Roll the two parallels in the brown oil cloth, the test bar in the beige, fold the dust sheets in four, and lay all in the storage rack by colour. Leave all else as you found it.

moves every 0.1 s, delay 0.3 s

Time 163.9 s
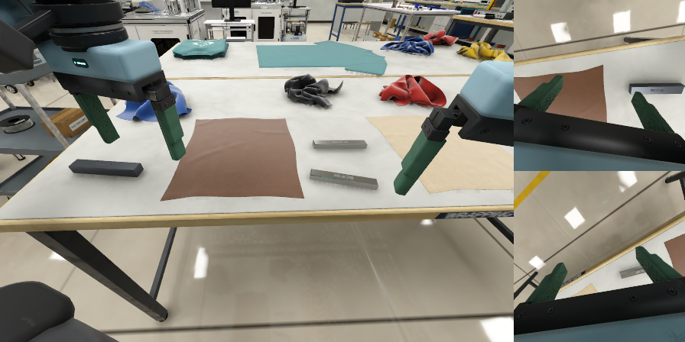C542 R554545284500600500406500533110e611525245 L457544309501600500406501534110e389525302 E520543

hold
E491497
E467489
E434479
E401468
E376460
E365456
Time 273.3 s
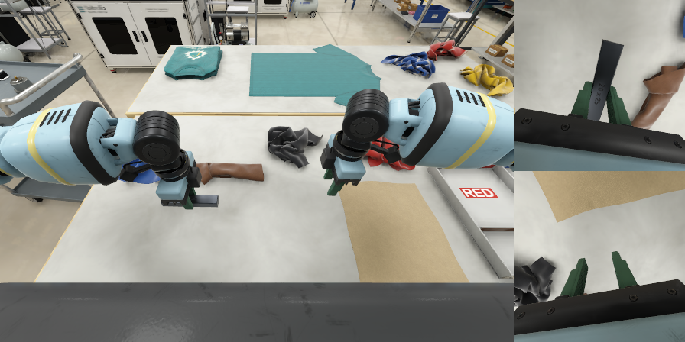C552 R546610322500600500498500400040e614549285 L456615313500600500502500600024e384552287 E500552

B500463500
B500462500
B500461499
B500461499
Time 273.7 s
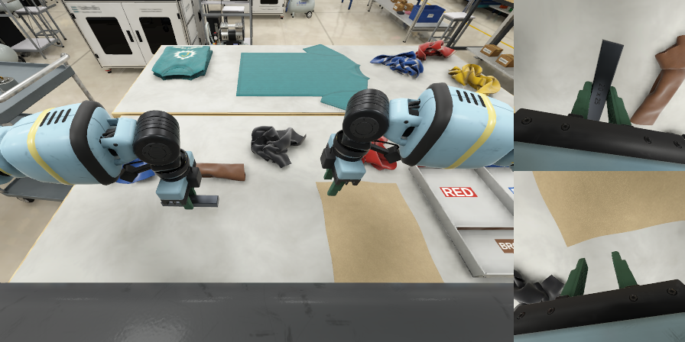C552 R546610322499600500498500400040e614550285 L456614313500600500502500600024e384552287 E500552

B500460499
B500460500
B500461500
B500461500
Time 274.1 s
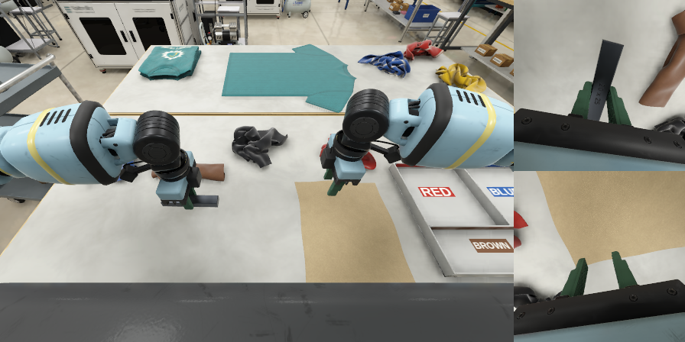C552 R546610322499600500498500400040e614549285 L456615313500600500502500600024e384552287 E500552

B500462499
B500463499
B500464499
L500499500 B499465500
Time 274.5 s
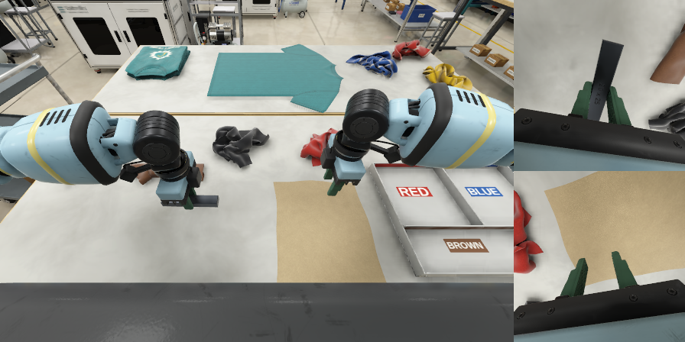C552 R546610322499600500498500400040e614549285 L456615313500600500502500600024e384552287 E500552

B499466500
B500468500
B500470499
B500472499
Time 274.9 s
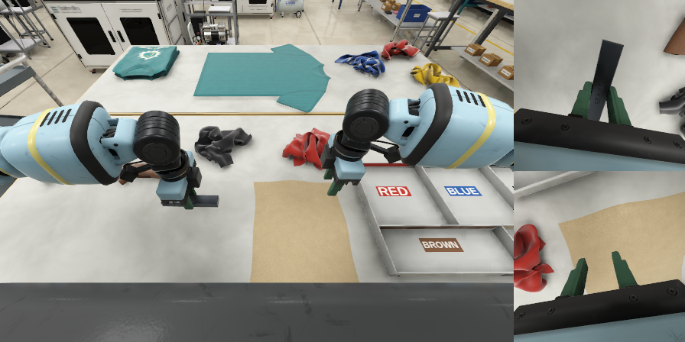C552 R546610322499600500498500400040e613549285 L456615313500600500501500600024e384552287 E500552

B500474500
B500476500
B500479500
B500482500
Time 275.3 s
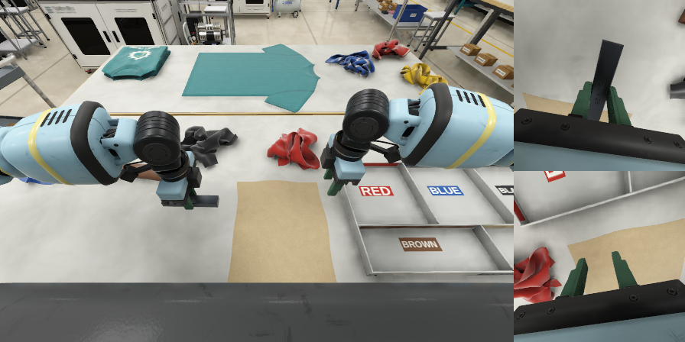C552 R546610322499600500498500400040e613549285 L456615313500600500501500600024e384552287 E500552

B500484500
B500487499
B500490499
B500492500
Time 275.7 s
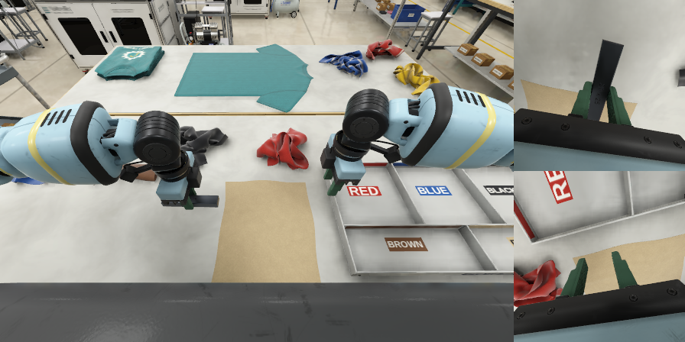C552 R546610322499600500498500400040e613549285 L456615313500600500501500600024e384552287 E500552

hold
B500498500
hold
hold
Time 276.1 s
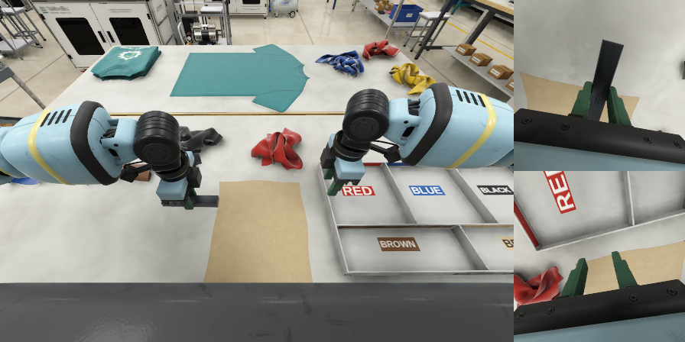C552 R546610322499600500498500400040e613549285 L456615313500600500501500600024e384552287 E500552

hold
L509499501
L519500502
L532501504
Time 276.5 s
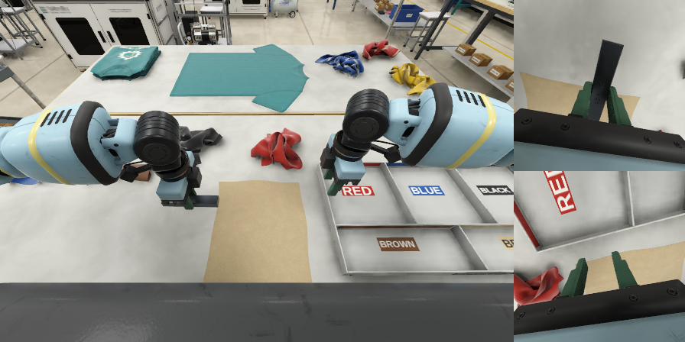C552 R546610322499600500498500400040e614549285 L456615313500600500502500600024e384552287 E500552

L541503506
L545506506
L545508506
L544510507e542506516
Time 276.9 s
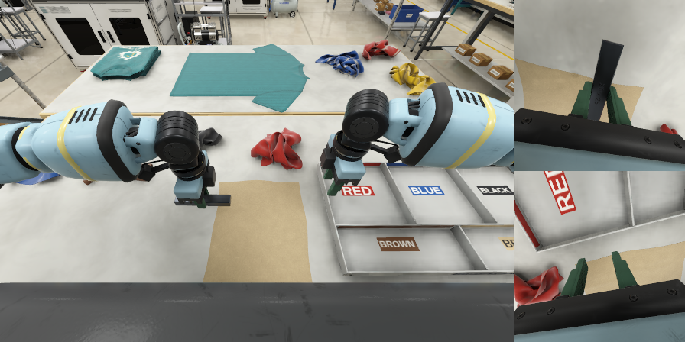C552 R546610322500600500498500400040e614549285 L469616315499600499502501600024e395554294 E500552

L544513508e543506513
L543519507e543511509
L539524504e540515505
L525524502e526514502
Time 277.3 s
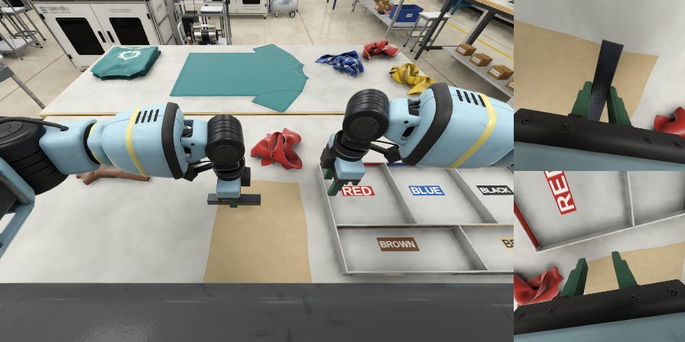C552 R546610322500600500498500400040e614549285 L488621318499600499501501600024e414558301 E500552

L511518501e512510499
L502510500e503506499
L500505500e501503499
Le500502500
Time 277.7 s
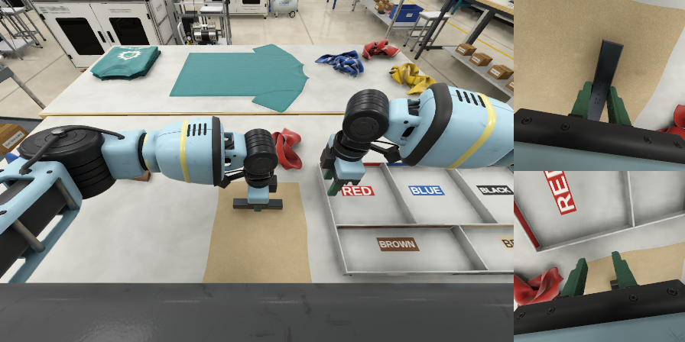C552 R546610322499600500498500400040e613549285 L499631319499600499501501600024e426563302 E500552

hold
hold
hold
hold
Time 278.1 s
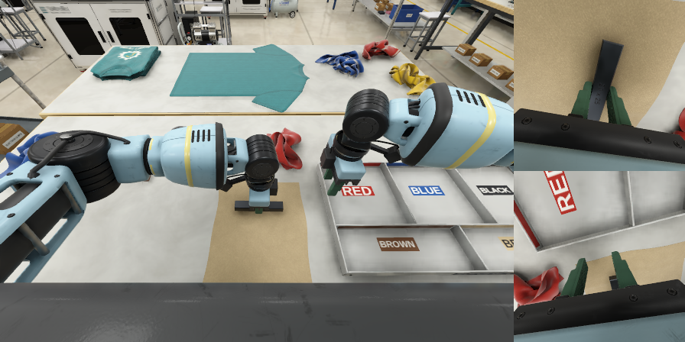C552 R546610322499600500498500400040e613549285 L500633319500600500502500600024e426565302 E500552

L500499499
L500500499
L501501500
L501501500
L501501500
L501501500
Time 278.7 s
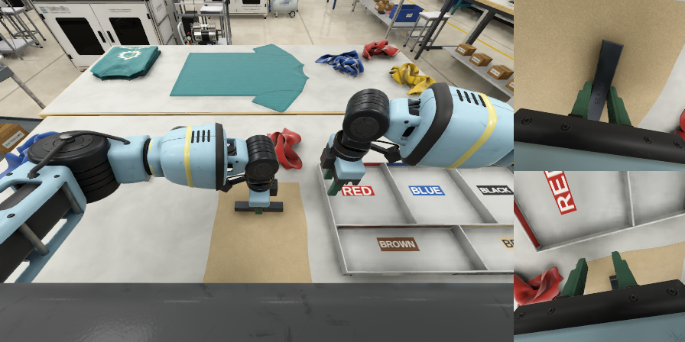C552 R546610322499600500498500400040e614549285 L500634319500600500501500600024e426565302 E500552

L500502500
L500503499
L500498500
hold
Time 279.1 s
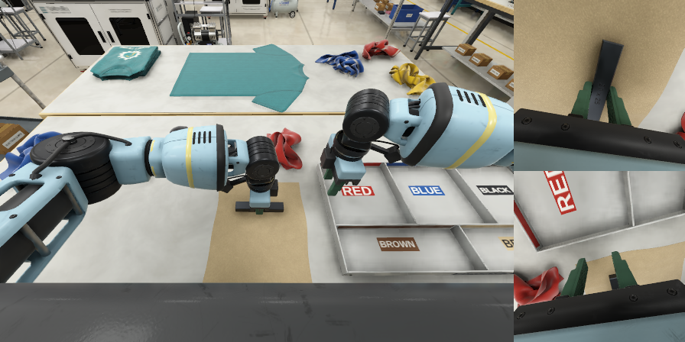C552 R546610322499600500498500400040e614549285 L500634319500600500502500600025e426565302 E500552

hold
hold
hold
hold
L500500500500500500515
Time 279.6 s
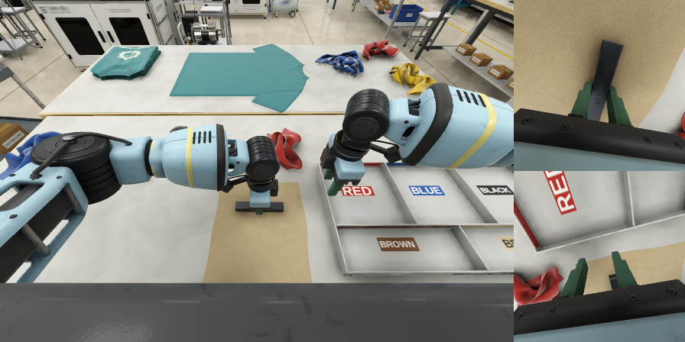C552 R546610322499600500498500400040e614549285 L500634319500600500502500600024e426565302 E500552

L500500499500500500513
hold
hold
hold
hold
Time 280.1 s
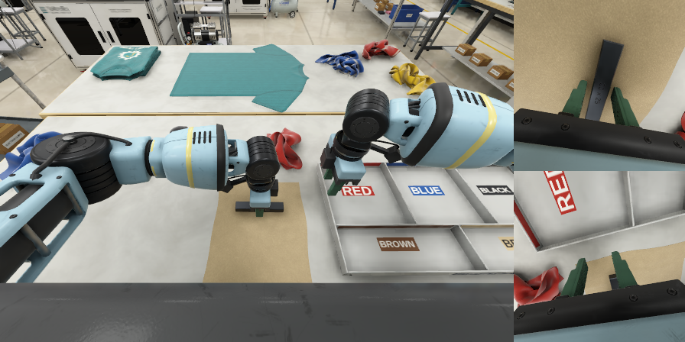C552 R546610322499600500498500400040e614549285 L500634319500600500502500600037e426565302 E500552

R498501502 L500490499
R495503504500500500496 L499480500500500500497
R486508509 L493477505500500500507
R476513514500500500491 L484482512500500500495
R468518520 L472488525
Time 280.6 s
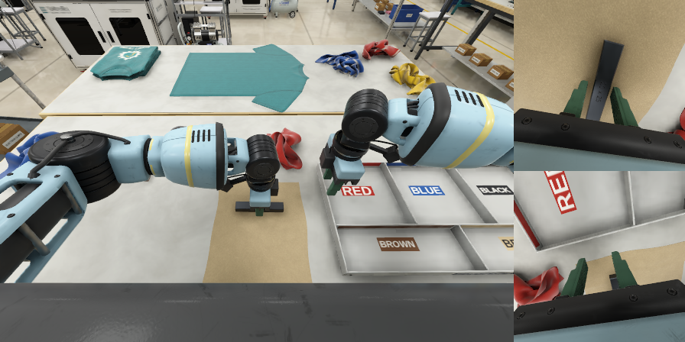C552 R545611323499600500498500400039e612550286 L500630319500600500502500600034e426563302 E500552

R463522523500500500495 L463494534500500500494
R463527524 L462504536
R467530522 L468512532
R479528515e473512509 L479517521e494503498
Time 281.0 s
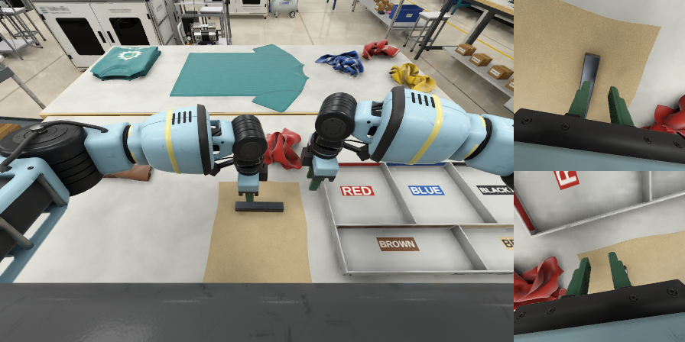C552 R532618331500600499498499400025e599555294 L489624329500600500502500600025e418560302 E500552

R490523507 L489517511
R497515503 L496512504
R498509501501500500503 L498508501500500500503
R499504501
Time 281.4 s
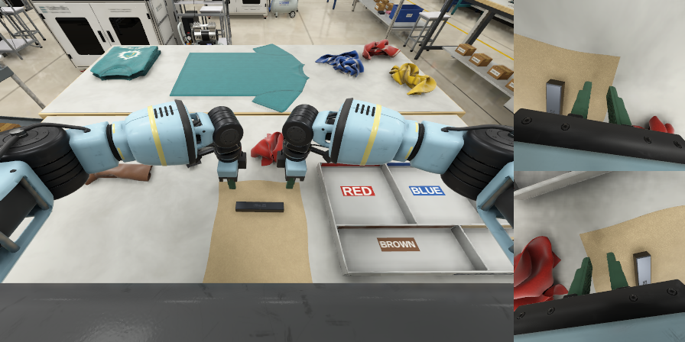C552 R523630337500600499497499400025e587560298 L479631338500600500502500600025e414561300 E500552

R500501500 L500502500
R501500500500500500496
L501500499500500500503
L500499500500500500496
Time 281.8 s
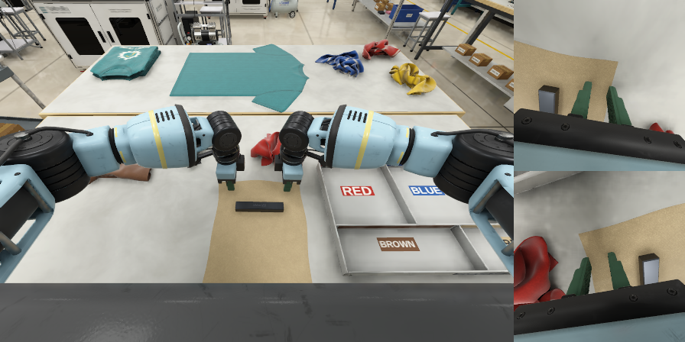C552 R522633337500600500498500400028e586562298 L479633339500600500502500600025e414562300 E500552

hold
hold
hold
R500502500 L500502500
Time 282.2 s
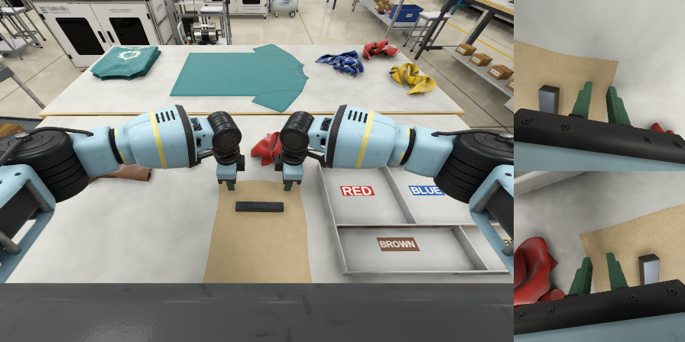C552 R522633338500600500498500400024e586562298 L479633339500600500502500600024e414562300 E500552

R500505500 L500504500
R500506500 L500505500
R500505500 L500504500
hold
hold
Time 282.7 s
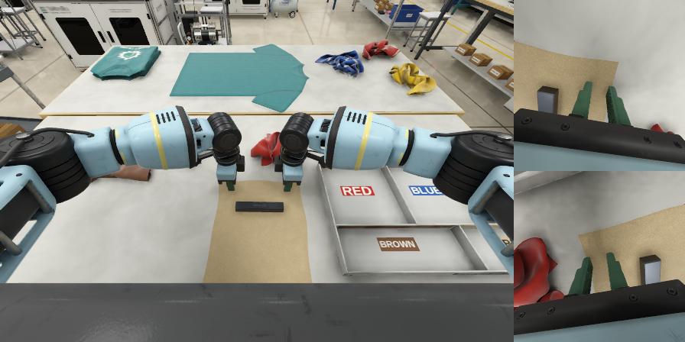C552 R522634338500600500498500400024e586562298 L479634339500600500502500600024e414563300 E500552

R501500500
hold
hold
hold
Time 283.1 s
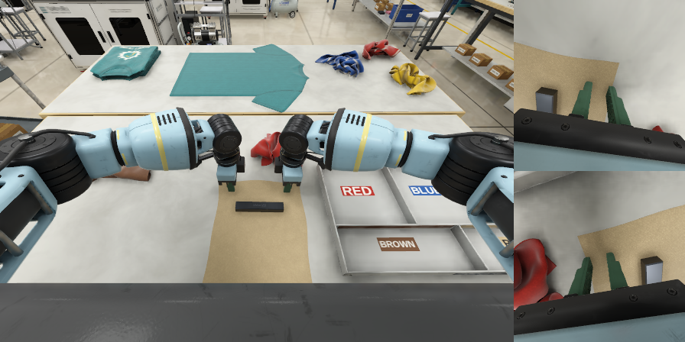C552 R522635338500600500498500400024e586563298 L479635339500600500502500600024e414563300 E500552

R500501500 L500501500
R500502500 L500502500
R500503500 L500503500
R500503500 L500503500
R500503500 L500503500
R500503500 L500503500
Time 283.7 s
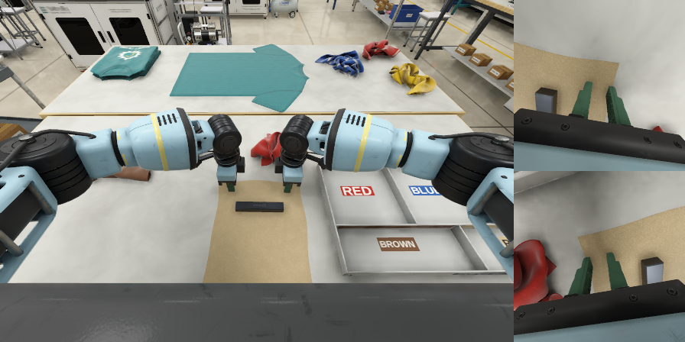C552 R522635338500600500498500400024e586563298 L479635339500600500502500600024e414564300 E500552

hold
R500504500
R500503499500500500495 L500503499500500500495
hold
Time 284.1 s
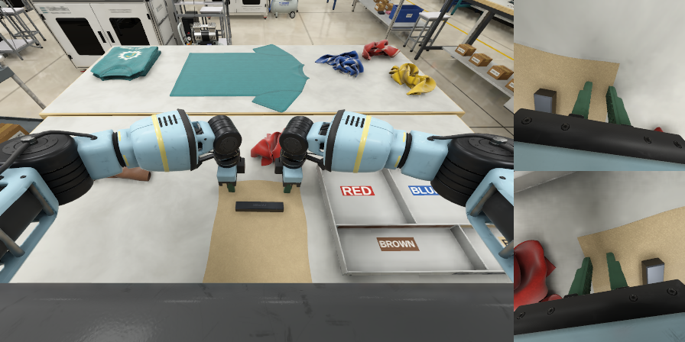C552 R522636338500600500498500400024e586563298 L479636339500600500502500600024e414564300 E500552

R500503498499500500490 L500503498499500501490
R500503498 L499503498499500501496
R500503498500500500497 L499503498500500500497
R500503497 L499502497
R500502497499500500497 L499502497500500500497
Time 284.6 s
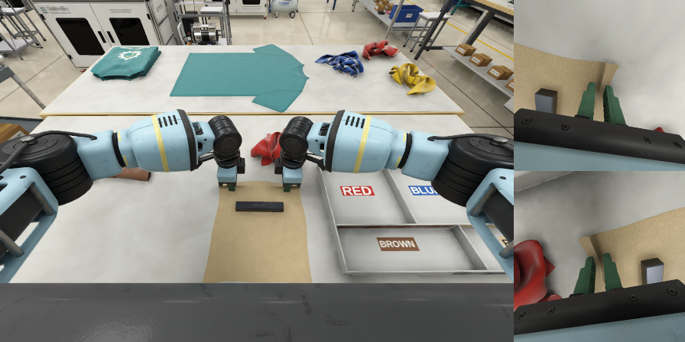C552 R522636337500600500498500400014e586563298 L479636338500600500502500600013e414564300 E500552

R500503497 L500503498
R501503498500500500497 L500503498499500500497
R501503497 L500503497
R501503497 L499503497
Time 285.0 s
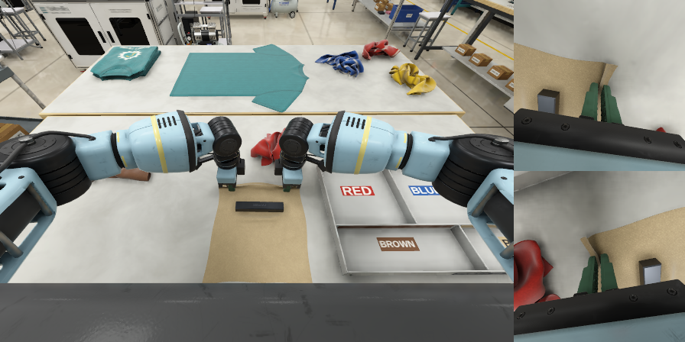C552 R522636336500600500498500400007e586563298 L479636338500600500502500600007e413564300 E500552

R500503497499500500500 L499503497
R500503497
hold
hold
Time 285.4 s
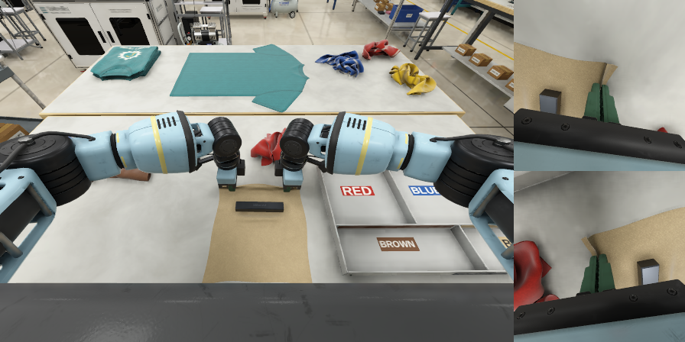C552 R522636336500600501498501400002e587564298 L479636337500600500502500600002e413564300 E500552

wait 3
R500501498 L499501498
R500499498 L499499498
R501495497 L498495498
R502491496 L499491497
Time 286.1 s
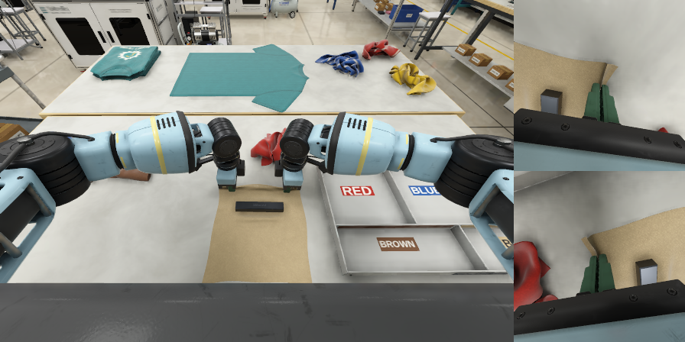C552 R522636335500600500498500400002e587564297 L479636337500600500502500600002e413564299 E500552

R501489494 L499489495
R501489493 L499488493
R500488491 L499488490
R500488489 L499488487
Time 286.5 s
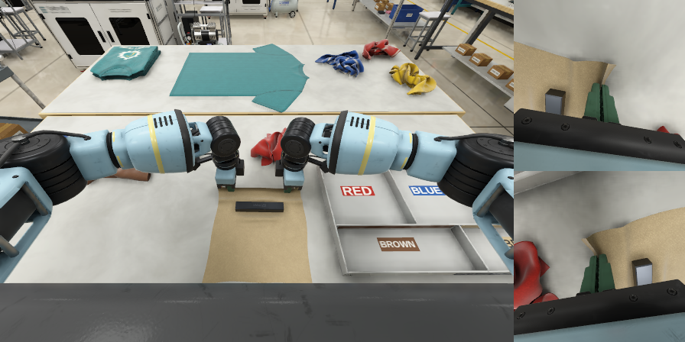C552 R522633333500600500498500400002e589562297 L478633335500600500502500600002e411563299 E500552

R500490487 L499490485
R501493486 L500492484
R501496485 L500494483500500501500
R501497485 L500496482
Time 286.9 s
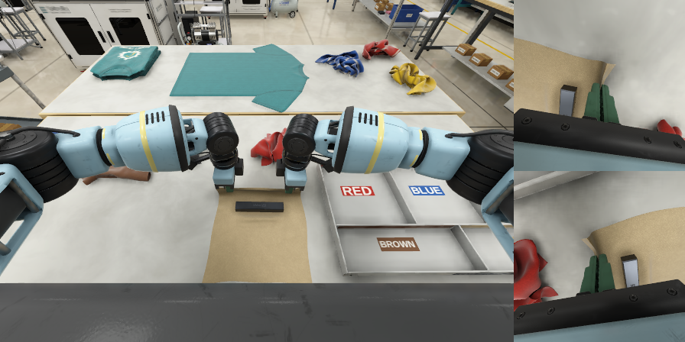C552 R522628329499600500498500400002e591560297 L478627330500600500502500600002e408560299 E500552

R501499485 L500498482
R501502485 L500501483e496498499
R501506486 L500505484
R500509487 L500509485
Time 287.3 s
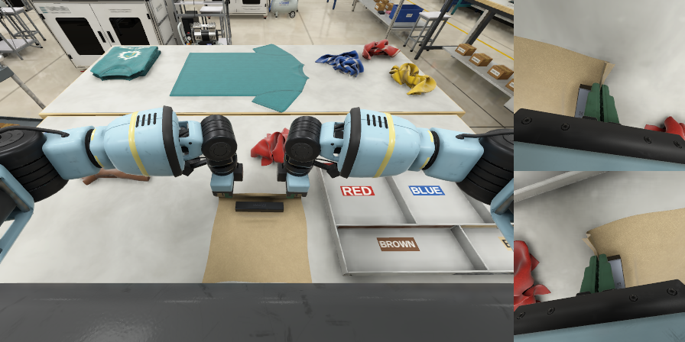C552 R522626323499600500498500400002e594560296 L478625323500600500502500600002e406560298 E500552

R500509490e501501499 L499510489
R500506494 L499508493
R500503498 L499504497
hold
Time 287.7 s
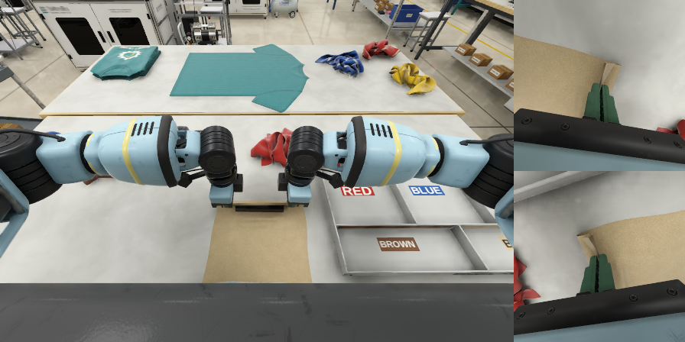C552 R522629317499600500498500400002e595561295 L478627316500600500502500600002e405561297 E500552

hold
hold
R500501499 L500502499
L500503499
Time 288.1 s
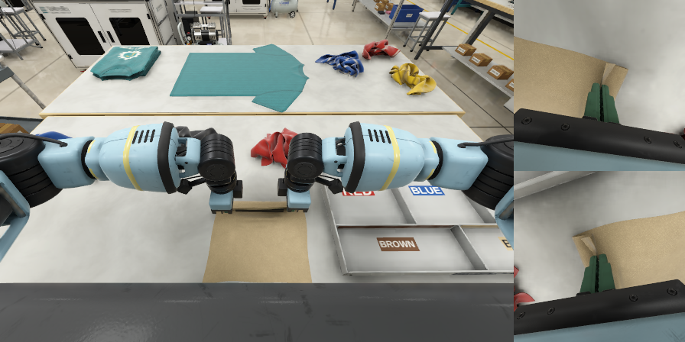C552 R522630316499600500498500400002e595561295 L478629315500600500502500600002e404562297 E500552

R500503499 L501504499
R500503499 L501505499
R500503499 L500505499
R499502499 L500504500
R499502499
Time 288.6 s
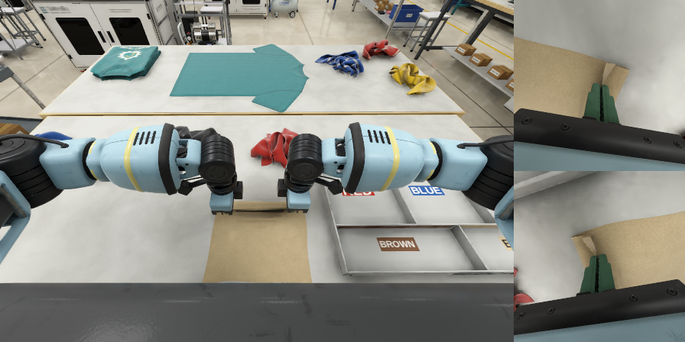C552 R522631316500600500498500400002e595562295 L478630315500600500502500600002e405563297 E500552

hold
hold
R500501500500500500514 L499500500500500500514
hold
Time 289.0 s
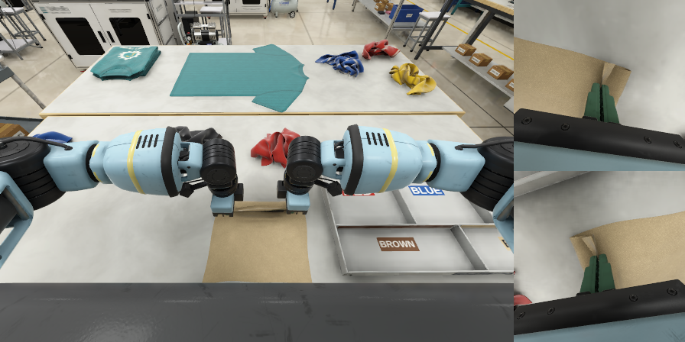C552 R522631315500600500498500400002e595562295 L479632315500600500502500600002e405563297 E500552

hold
hold
hold
hold
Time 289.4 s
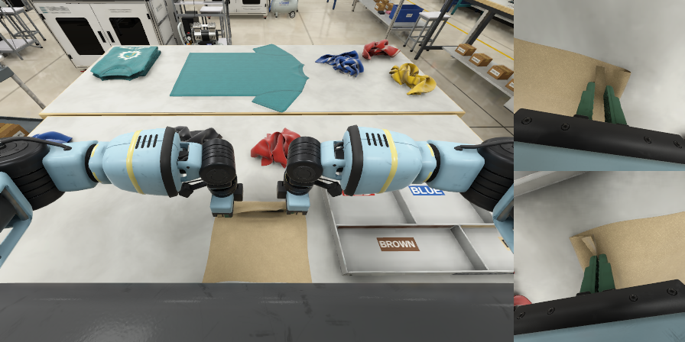C552 R522632315499600500498500400002e595562295 L478632315500600500502500600016e405563297 E500552

hold
hold
hold
R501495499 L501496500
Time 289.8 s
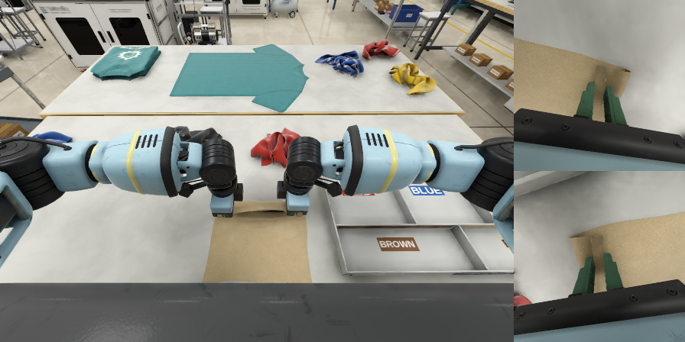C552 R522632315500600500498500400016e595562295 L478632315500600500502500600016e405563297 E500552

R501491499 L502491500
R500487498 L502486500
R500486495500500500504 L501484497500500500504
R501486485 L499486487
R502489473500500500503 L497489475500500500507
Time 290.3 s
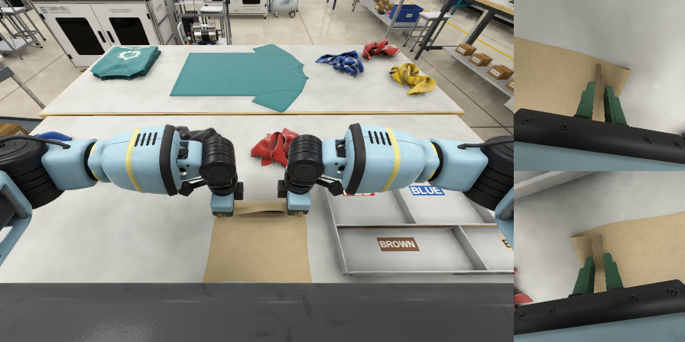C552 R522629315499600500498500400016e596561295 L479629315500600500502500600016e405562297 E500552

R502492459 L496492461
R501494449e507500496 L495494451e491500496
R500500446e502504498 L496500448e495503497
R499507448499500500503e498511499 L498506451e500508498
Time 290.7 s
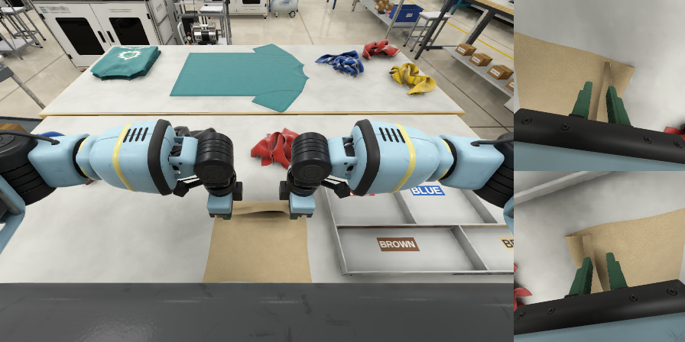C552 R523624306499600501498501400023e599560293 L478623307500600500502500600023e402560296 E500552

R499514453e495516499 L497512454
R499515460 L496515459499500500505
R499516474 L496517473
R500516488 L497517487500500500497
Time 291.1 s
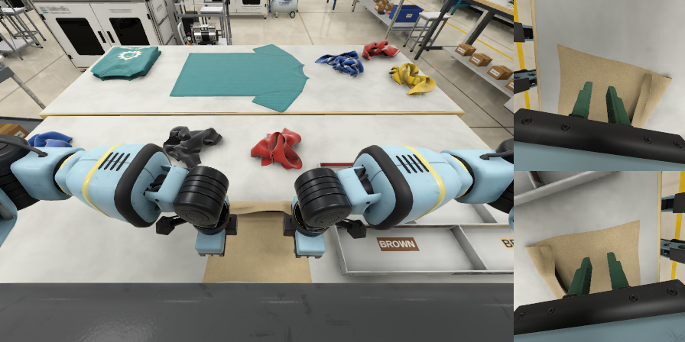C552 R523625284499600500498500400026e599563292 L477624285500600500502500600023e401563295 E500552

R500513497 L498513496
R500510500 L499509499
hold
hold
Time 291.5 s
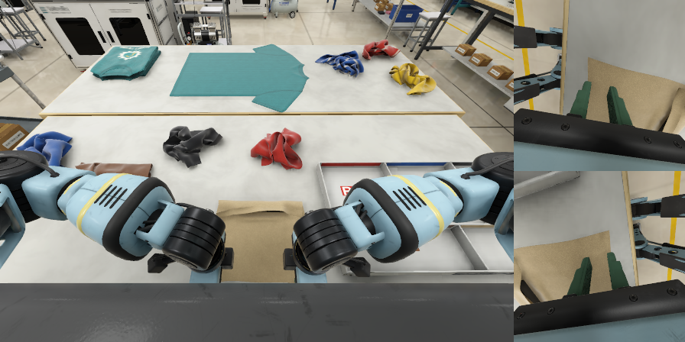C552 R522631274499600500498500400026e597569291 L475631275500600500502500600025e401569293 E500552

hold
R500501500 L501502500
R501503500 L501504501
R501504501 L500504501
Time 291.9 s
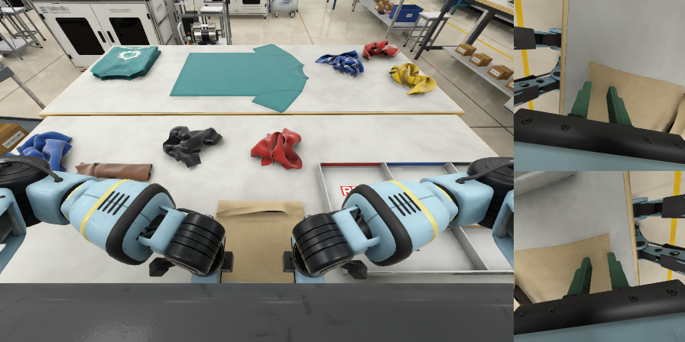C552 R522633274499600500498500400026e597570291 L475633275500600500502500600025e401570293 E500552

R500504501 L500504501
hold
hold
hold
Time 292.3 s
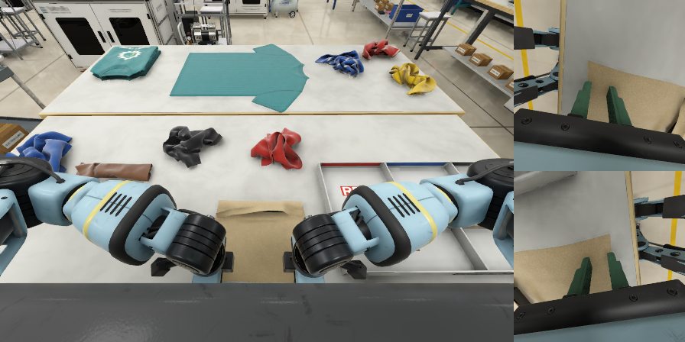C552 R523635274499600500498500400026e598570291 L475634275500600500502500600025e401570293 E500552

hold
R500501500 L500501500
R500502500 L500502500
R500503500 L500503499
L500503500
R500502500 L500502500
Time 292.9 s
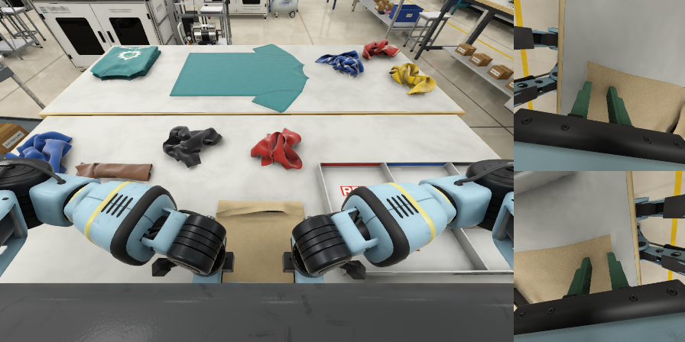C552 R523635274499600500498500400026e598571291 L475635275500600500502500600025e401571293 E500552

R500503500 L500502500
R500503500
R500503501500500500494 L500503501500500500495
L500502502
R500502502500500500496 L500502503500500500495
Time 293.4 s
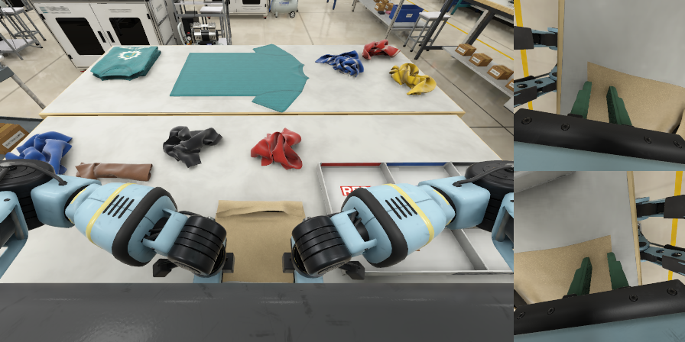C552 R522636275499600500498500400026e598571291 L475636275500600500502500600025e401571293 E500552

R500502503 L500502503
R500502504500500500495 L499502503500499501495
R500502504 L499502504
R500502503500501500497 L499502504500500500497
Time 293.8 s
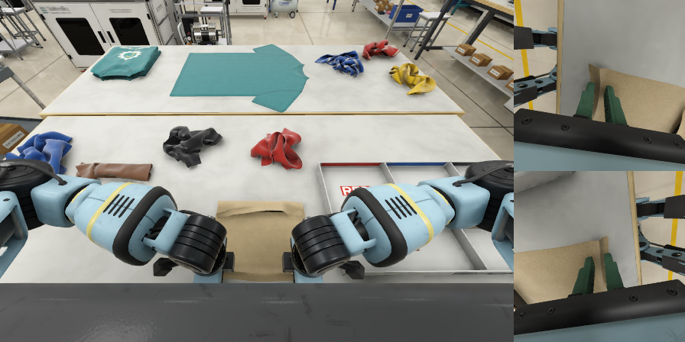C552 R522636275499600500498500400017e597571291 L475636276500600499502501600016e401571293 E500552

R500502503
R500502503500500500497 L499502503501500500497
R500502503 L500502504
R500502503
